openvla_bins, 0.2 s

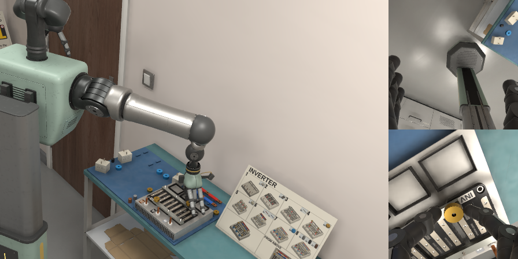R -20 305 1811, -10 91 40, 37 40 -84, 29, tips 0 -24 145, 23 96 135, 0 22 147, -23 103 129. L -614 -350 1865, -14 86 49, 94 28 -22, 126, tips 0 76 145, 23 -74 147, 0 -74 147, -23 -74 147. Base. Camera 1239, 14 -86 -49

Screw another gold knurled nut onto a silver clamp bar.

128 128 129 138 61 92 52 128 129 128 128 130 126 128 127 128 128 128 128 129 128 129 128 128 128 255 128 128 128 128 128 128 128 128 128 128 128 128 128 128 128
